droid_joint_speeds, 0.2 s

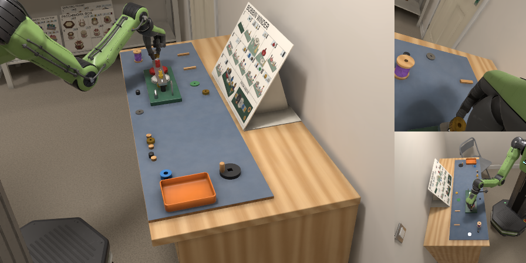R joints 35 -9 86 -84 -14, 643 -69 90, 1 -2 -100, 96 28 0, 10, tips 15 31 124, 16 66 125, 6 45 65, -10 43 57. Torso joints 700. Base. Camera -373 -1304 780, 58 60 -55, 68 -73 -6

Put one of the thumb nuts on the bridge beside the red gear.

[-0.03, 0.01, -0.03, 0.06, -0.01, 1.00, 0.000, 0.000, 0.000, 0.000, 0.000, 0.000, 0.000, 0.000, 0.000, 0.000, 0.000, 0.000, 0.000, 0.000, 0.000, 0.00]
